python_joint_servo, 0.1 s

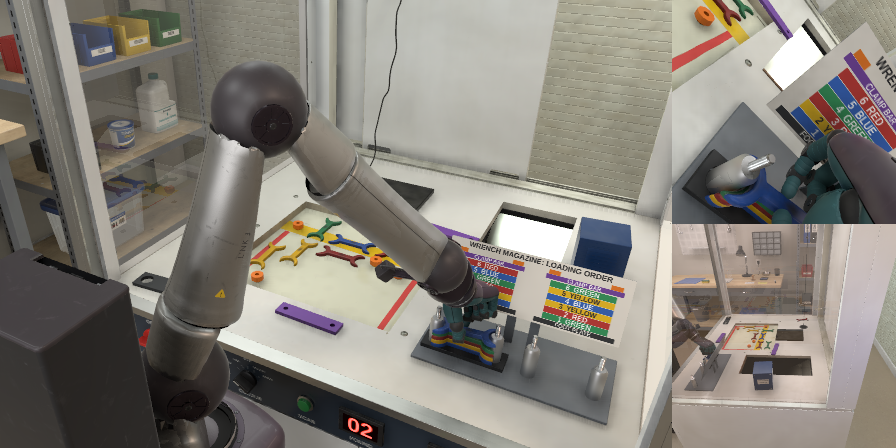R joints 43 19 2 116 68 17 -106, 456 -261 48, 4 -20 -98, 100 0 4, 3, tips 18 33 106, 19 59 108, 6 44 63, -10 43 57, -22 42 51. Torso joints 605. Base. Camera -337 -417 693, 78 40 -49, 46 -89 1
arm.servo_j([0.746, 0.338, 0.043, 2.032, 1.185, 0.304, -1.845])
arm.gripper.move(0.003)
arm.move_thumb(0.018, 0.033, 0.106)
arm.move_index(0.019, 0.059, 0.108)
arm.move_middle(0.006, 0.044, 0.063)
arm.move_ring(-0.010, 0.043, 0.057)
arm.move_little(-0.022, 0.042, 0.051)
torso.move(0.605)
base.move(0.000, 0.000, 0.000)

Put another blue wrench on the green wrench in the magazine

arm.servo_j([0.756, 0.346, 0.057, 2.034, 1.208, 0.295, -1.872])
arm.gripper.move(0.000)
arm.move_thumb(0.018, 0.035, 0.104)
arm.move_index(0.019, 0.055, 0.106)
arm.move_ring(-0.011, 0.043, 0.056)
